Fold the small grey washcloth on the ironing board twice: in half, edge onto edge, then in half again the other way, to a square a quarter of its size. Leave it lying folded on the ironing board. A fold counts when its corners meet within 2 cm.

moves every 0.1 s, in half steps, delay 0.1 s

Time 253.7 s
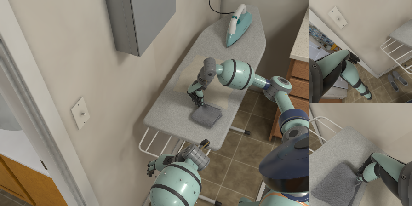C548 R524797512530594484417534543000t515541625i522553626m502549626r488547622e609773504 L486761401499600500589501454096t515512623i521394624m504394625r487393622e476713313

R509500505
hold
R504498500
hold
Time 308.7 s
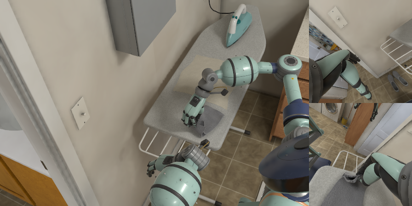C548 R516792479499600498429498430000t512541622i521552626m504558623r488556620e615745505 L486761401499600500589501454096t515512623i521394624m504394625r487393622e476713313

R536482536491500510500r500499500
R541492539490500511500
R543500538490500511500
R540506537490500511500r500499500
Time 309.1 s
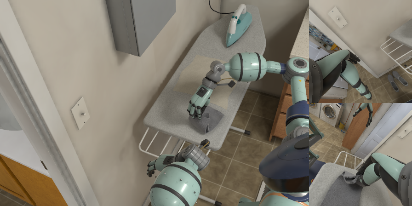C548 R522788487491599491429488430000t512541622i521552626m504558623r488555620e625749503 L486761401499600500589501454096t515512623i521394624m504394625r487393622e476713313

R537508534490500511500
R533514529491500509500
R528516523494500505500r500499500
R523520518494500505500
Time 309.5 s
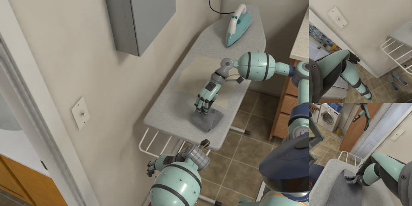C548 R529790494483597484431477432000t512541622i521552626m504558623r488555620e633752501 L486761401499600500589501454096t515512623i521394624m504394625r487393622e476713313

R521520517494500507500
R521522517494500507500r500499500
R519520513494500505500
R512512508r500499500
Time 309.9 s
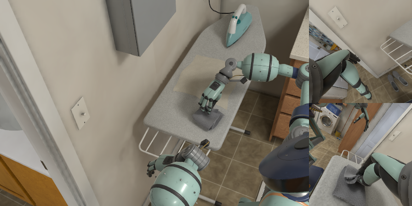C548 R533794497480596480432472433000t512541622i521552626m504558623r488554620e637754500 L486761401499600500589501454096t515512623i521394624m504394625r487393622e476713313

R505502502r500499500
hold
Rr500498500
R504498498501500502500
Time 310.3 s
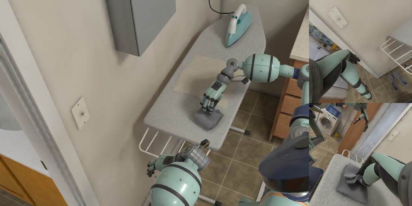C548 R534796499478595478432469433000t512541622i521552626m504558623r488553620e638755499 L486761401499600500589501454096t515512623i521394624m504394625r487393622e476713313

R507502501499500503500
R511504504497500503500r500498499
R513506505495500504500
R514506507496500506500
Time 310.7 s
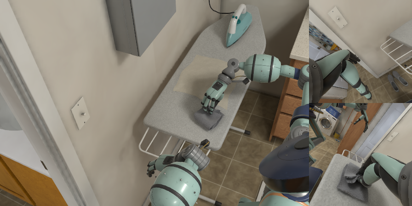C548 R535797500476594477433467434000t512541622i521552626m504558623r488551620e638755499 L486761401499600500589501454096t515512623i521394624m504394625r487393622e476713313

R512506508496500506500
R511506506495500504500
R508504503
hold
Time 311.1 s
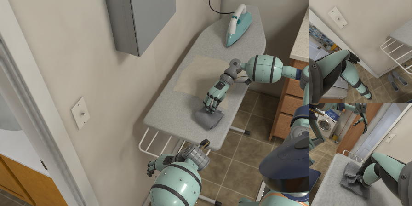C548 R537798501473593474434463435000t512541622i521552626m504558623r488551620e640755498 L486761401499600500589501454096t515512623i521394624m504394625r487393622e476713313

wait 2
Rt506523489i497480490m500497498r500501500
Rt504509496i499494496m500502500r500507501
Rt503491501i499510500m500507501r500509501
Rt502484502i499514500m500508502r500514501
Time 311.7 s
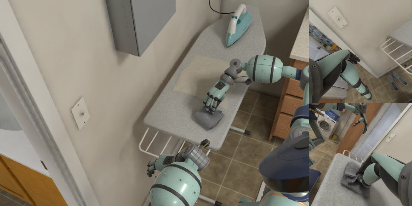C548 R537799501473593474434462435000t513542622i523553626m504559623r487552620e640755498 L486761401499600500589501454096t515512623i521394624m504394625r487393622e476713313

Rt503482503i499516500m500508502r500510501
Ri499510499m500504501r500508501
Rt500497500i499503499m500501500
Ri500499500
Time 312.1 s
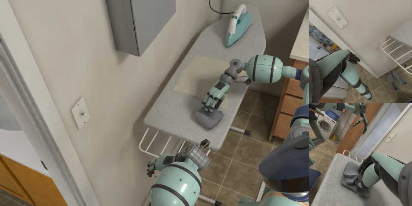C548 R537799501473593474434462435028t515525624i521569626m504568625r487566621e640755498 L486761401499600500589501454096t515512623i521394624m504394625r487393622e476713313

hold
hold
Ri500499500
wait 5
R508498503506500495500
R512500508512500488500
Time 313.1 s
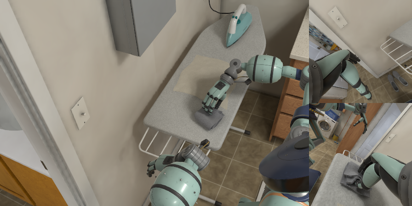C548 R537799501473593474434462435027t515526624i521567626m504568625r487568622e640755498 L486761401499600500589501454096t515512623i521394624m504394625r487393622e476713313

R516500511515500485500
R518500512515500485500
R520498515514500487500
R521498517510500489500
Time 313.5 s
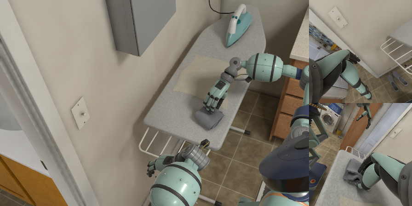C548 R540799504482597483431476432027t515526624i521567626m504568625r487568622e640755498 L486761401499600500589501454096t515512623i521394624m504394625r487393622e476713313

R523500518507500492500
R523500518506500493500
R524498520506500493500
R524496520506500495500
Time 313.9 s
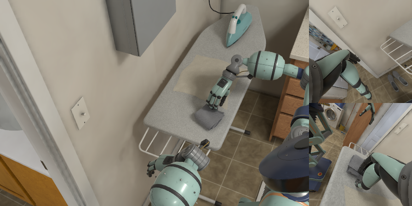C548 R545800508489599489430485431027t515526624i521567626m504568625r487568622e641755498 L486761401499600500589501454096t515512623i521394624m504394625r487393622e476713313

R525486522506500495500
R524474520505500496500
R523466516505500496500
R519466513505500496500
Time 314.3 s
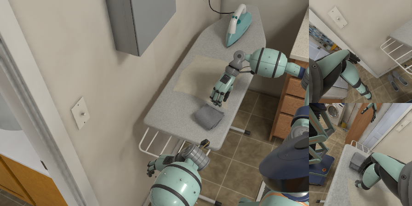C548 R550797513493600494429490430027t515526624i521567626m504568625r487568622e642755497 L486761401499600500589501454096t515512623i521394624m504394625r487393622e476713313

R512478508
hold
hold
hold
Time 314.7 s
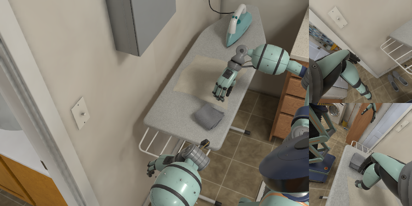C548 R552792516494600496429493430027t515526624i521567626m504568625r487568622e642755497 L486761401499600500589501454096t515512623i521394624m504394625r487393622e476713313

R505498498495504504500
R507500497491508510500
R512502497489512516500
R516502497487516521500
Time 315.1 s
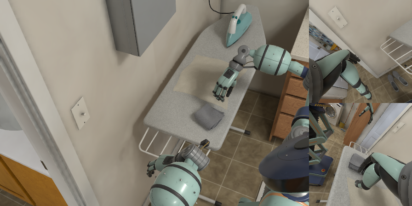C548 R552793515490599492427487433027t515526624i521567626m504568625r487568622e644755496 L486761401499600500589501454096t515512623i521394624m504394625r487393622e476713313

R518502496485518524500e523516488 Le493512503
R517502494483520525500
R515502495485520524500
R515506495484518523500
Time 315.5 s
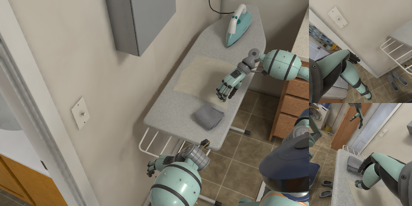C548 R555793514471594484422467446027t515526624i521567626m504568625r487568622e653759491 L486761401499600500589501454096t515512623i521394624m504394625r487393622e476713313

R515504495484518523500
R515504495484518523500
R515504495487516521500
R513502494490514517500
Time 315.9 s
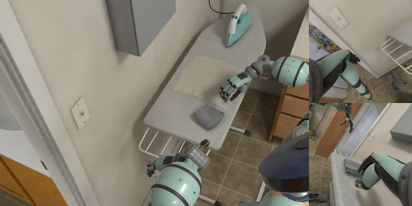C548 R557794513454586478423449461027t515526624i521567626m504568625r487568622e660763485 L486761401499600500589501454096t515512623i521394624m504394625r487393622e476713313

R509500496492508512500
R505500498494504507500
R504500498497502503500
hold
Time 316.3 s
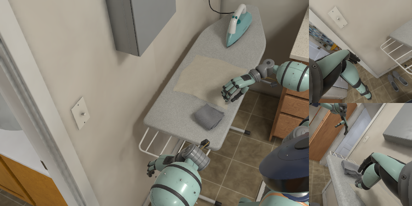C548 R558794513446581477425442469027t515526624i521567626m504568625r487568622e664765481 L486761401499600500589501454096t515512623i521394624m504394625r487393622e476713313

hold
hold
R502490499e481490517 L504490498e495502504
R502478499e481478517 L504478498e495490504
R502464499e481462517 L504464498e494476505
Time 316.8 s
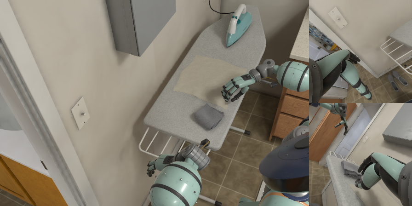C548 R558793513446581477425441469027t515526624i521567626m504568625r487568622e664765481 L486760401499600500589501454096t515512623i521394624m504394625r487393622e476713313

R503452497e483450516 L504454498e494468505
R503442497e483446516 L502442499e495462504
R502448499e482448519 L502448499e495464504
R502454499e482450519 L504454498e494468505
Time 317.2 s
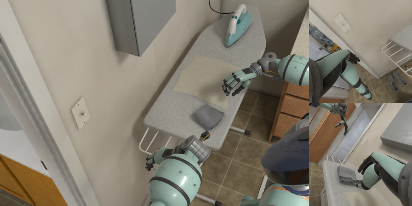C548 R558784513446581477425441469027t515526624i521567626m504568625r487568622e664757481 L486751401499600500589501454096t515512623i521394624m504394625r487393622e477704313

R502458499e482450519 L504456500e494468505
R502458499e481450517 L504456500e494468505
R504456498e482450519 L504456498e494468505
R503454497e481450517 L504456498e494468505
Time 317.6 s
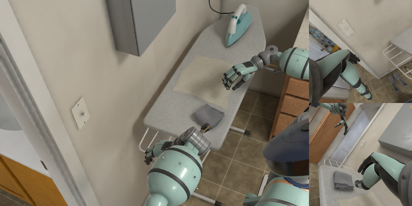C548 R558774513446581477425441469027t515526624i521567626m504568625r487568622e664748481 L486741401499600500589501454096t515512623i521394624m504394625r487393622e477694313

R503454497e482450519 L502454499e494468505
R502458499e480450520 L502458499e494470505
R502462499e480452520 L504462498e492472506
R502470499e480452520 L504470498e490474507
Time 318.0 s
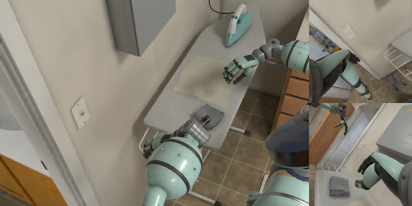C548 R558765513446581477425441469027t515526624i521567626m504568625r487568622e665739481 L486732401499600500589501454096t515512623i521394624m504394625r487393622e477685313

R504482498e480466520 L504482498
L504496498
hold
hold
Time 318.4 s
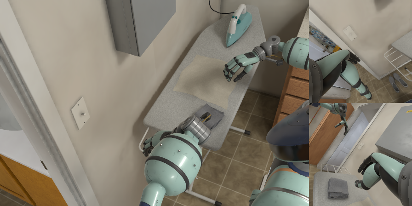C548 R558762513446581477425441469027t515526624i521567626m504568625r487568622e665733481 L486729401499600500589501454096t515512623i521394624m504394625r487393622e476680313

hold
R496502495500506496500t500499501i500501500m500501500r500502500
R490508493501512488500
R484514489500518480500t500499500
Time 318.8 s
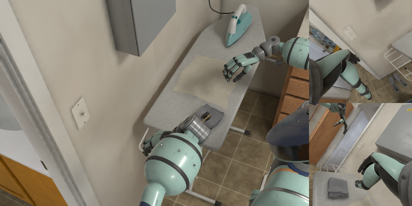C548 R557763513448582479423443471028t515525624i521568626m504568625r487569622e665733481 L486729401499600500589501454096t515512623i521394624m504394625r487393622e476681313

R480518489500522476500
R475520489502526475500
R475520487502526475500
R476520486501526473500
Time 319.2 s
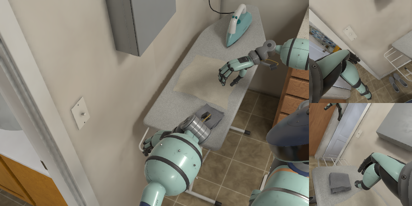C548 R553767511460591487410458485029t515525624i521568626m504569625r487570622e665728481 L486729401499600500589501454096t515512623i521394624m504394625r487393622e476681313

R475520489501526473500
R475522489503528472500
R475522489503528472500
R475520489502526475500
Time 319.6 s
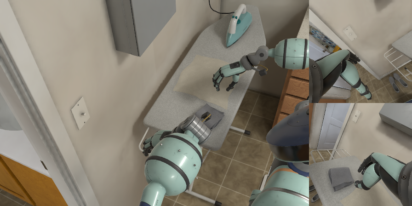C548 R548773509478597494402478502029t515525624i521568626m504569625r487570622e662721484 L486729401499600500589501454096t515512623i521394624m504394625r487393622e476680313

R476518491502526475500
R481518491501528473500
R484518489501528473500
R489522485503530481500
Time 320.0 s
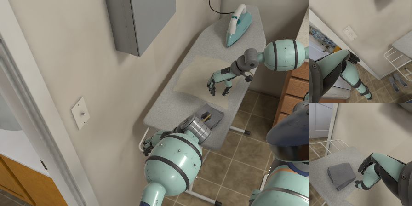C548 R543778507496600498402497521029t515525624i521568626m504569625r487570622e654719490 L486729401499600500589501454096t515512623i521394624m504394625r487393622e476680313

R494528476503532492500
R503532468505534502500
R512534462506536508500
R518532461507536510500
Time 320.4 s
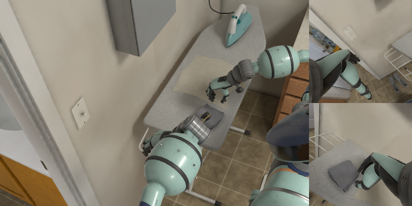C548 R542784502501600500410501543029t515525624i521568626m504569625r487570622e649720494 L486729401499600500589501454096t515512623i521394624m504394625r487393622e476680313

R518528466505534511500
R513522475504526509500
R509518485506516508500
R509520490506508508500
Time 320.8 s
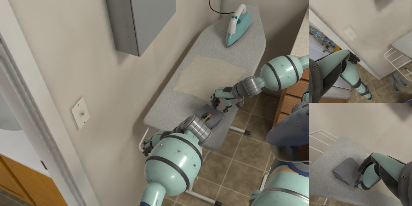C548 R545789496495600504421494561029t515525624i521568626m504569625r487570622e649721494 L486729401499600500589501454096t515512623i521394624m504394625r487393622e476680313

R509524491509502509500
R506526495509500509500
R505526496509500509500
R505524498509500509500
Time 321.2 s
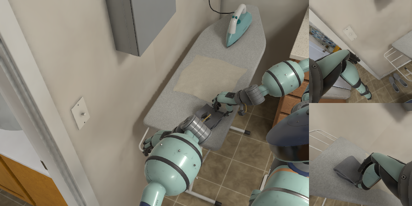C548 R545795494488599510424484563029t515525624i521568626m504569625r487570622e648721494 L486729401499600500589501454096t515512623i521394624m504394625r487393622e476680313

R504522498507500510500
R504514498
hold
hold
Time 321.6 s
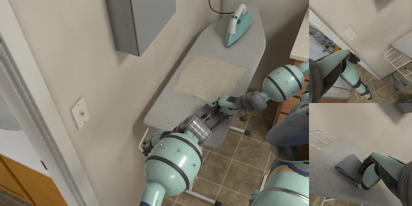C548 R545799494483598514425478562029t515525624i521568626m504569625r487570622e647722495 L486729401499600500589501454096t515512623i521394624m504394625r487393622e476680313

R504506500505500502500
R505512502507500506500
R505514502504500505500
R504510500
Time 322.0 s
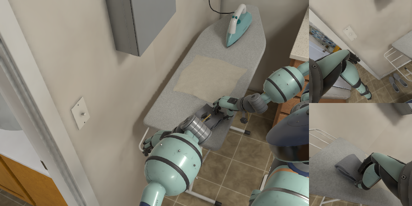C548 R546800495480597516425474561029t515525624i521568626m504569625r487570622e647722495 L486729401499600500589501454096t515512623i521394624m504394625r487393622e476680313

hold
R504502498
hold
hold
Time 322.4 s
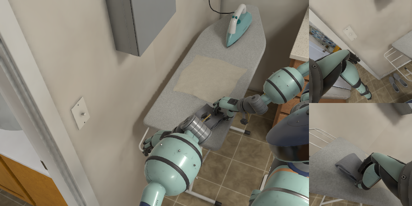C548 R546801495480597517425474561029t515525624i521568626m504569625r487570622e647723495 L486729401499600500589501454096t515512623i521394624m504394625r487393622e476680313

hold
hold
R501500502496500495500t500503500i500495500m500497500r500496500
R498500505491500489500t500504500i500494500m500495500r500495500
R494496507486500482500t500504500i500493499r500495500
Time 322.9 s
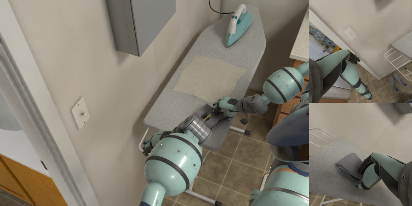C548 R546801495481597516425476562028t515525624i521568626m504568625r487569622e646723495 L486729401499600500589501454096t515512623i521394624m504394625r487393622e476680313

R494494507482500480500t500504500i500493499m500495500r500495500
R494494507481500478500t500504500i500493499m500495500r500495500
R494494505482500480500i500495500m500495500r500495500
R494496505486500482500t500503500i500495500m500495500r500495500
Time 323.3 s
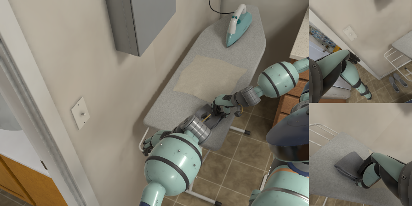C548 R544801496495600504423494563016t515530624i521560625m504562625r487562622e644723496 L486729401499600500589501454096t515512623i521394624m504394625r487393622e476680313

R495498504490500487500t500504500i500495500m500495500r500495500
R497500503492500493500i500495500m500495500r500495500
R498498501496500495500t500504500i500495500m500495500r500494500
R500498500t500504500i500494500m500495500r500494500
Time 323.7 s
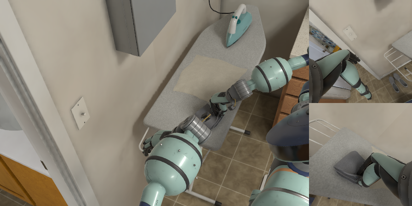C548 R543800497505600496423507563006t515534624i521555626m504556625r487556622e641724498 L486729401499600500589501454096t515512623i521394624m504394625r487393622e476680313

R500496500t500504500i500494499m500494500r500494500
R502496499t500505500i500494499m500494500r500494500
R502494499t500507499m500494499
Rt500504499i499497499m500498499
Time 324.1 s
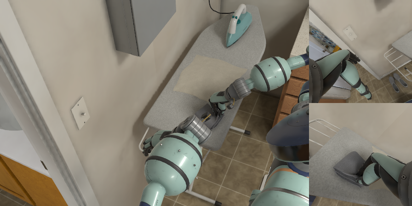C548 R543800497507600495423508563001t515535625i521550626m504551626r487549622e640724498 L486729401499600500589501454096t515512623i521394624m504394625r487393622e476680313

Rt501517494i498490496m501494496
Rt503528488i498483493m501491495
Rt505536483i498479490m501489494
Rt505535483
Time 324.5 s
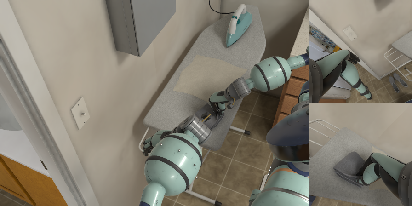C548 R543799497507600495423508563000t515536625i520550626m504550626r487547622e640724498 L486729401499600500589501454096t515512623i521394624m504394625r487393622e476680313

R504500500
R506498504
R507498506
R508498507
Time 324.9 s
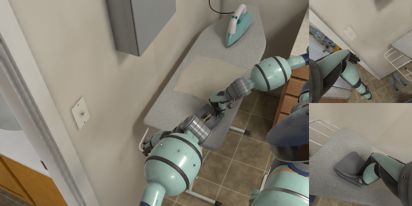C548 R543799498507600495423508563000t515537625i521549625m502548625r487547622e640724498 L486729401499600500589501454096t515512623i521394624m504394625r487393622e476680313

R510498507
R510498509
R508498507
R506498504
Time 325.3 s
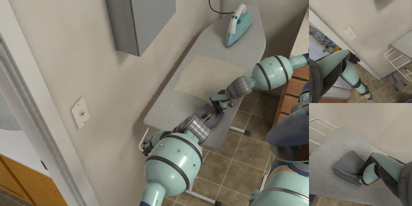C548 R544799499507600495423508563000t515537625i521549625m502548625r487547622e642723497 L486729401499600500589501454096t515512623i521394624m504394625r487393622e476680313

hold
hold
hold
Rt504531486i498483492m503493496r500502500
Rt502515493i500498498m502502498r499510501
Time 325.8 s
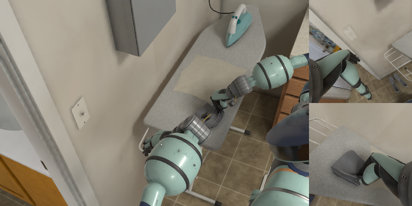C548 R545799500507600495423508563000t515537625i521549625m502548625r487547622e642723497 L486729401499600500589501454096t515512623i521394624m504394625r487393622e476680313

Rt501497499i500511500m500512500r499514500
Rt500490500i499515501m500514500r500516500
Rt500487501i499517500m501515500r501509499
Rt500490501i500510500m501509500r501507500
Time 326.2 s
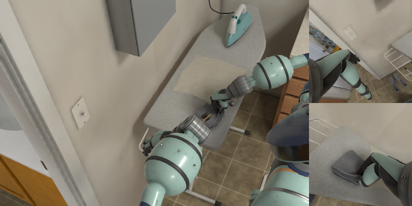C548 R545799500507600495423508563013t515533624i521561626m503560625r487562622e642723497 L486729401499600500589501454096t515512623i521394624m504394625r487393622e476680313

Rt500496500i500503499m500504500
Rr500503500
Rt500501500i500499500
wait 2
R502498499
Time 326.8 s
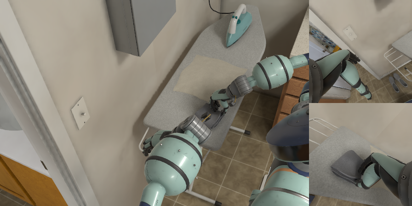C548 R545799500507600495423508563024t515527624i521567625m504567625r487567622e642723497 L486729401499600500589501454096t515512623i521394624m504394625r487393622e476680313

R502496499
hold
hold
hold
R511498491
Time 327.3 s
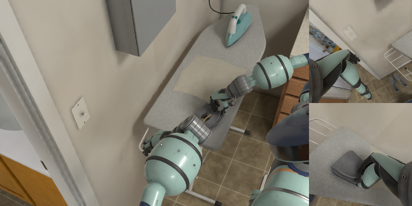C548 R544798500507600495423508563024t515527624i521566625m504567625r487567622e642723497 L486729401499600500589501454096t515512623i521394624m504394625r487393622e476680313

R519498483
R523500479
R522500481
R522500481
